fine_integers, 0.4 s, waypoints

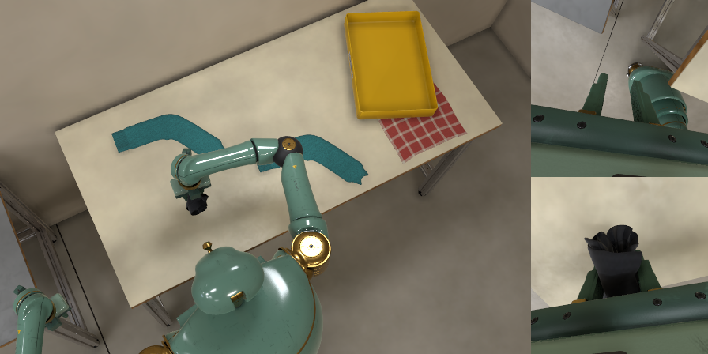R 478 -122 942, 0 0 -100, -27 -96 0, 38. L 395 401 964, 0 0 -100, 1 -100 0, 33. Base. Camera -117 131 2679, 27 -25 -93, -61 -79 3
47759,-12183,94214,31107,-4358,-6,3788,39527,40087,96398,-31406,-84,-46,3293,0,0,0

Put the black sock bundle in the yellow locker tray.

47752,-12170,94217,31105,-4364,-25,3690,39524,40075,96393,-31405,-82,-48,3293,278,-394,-49
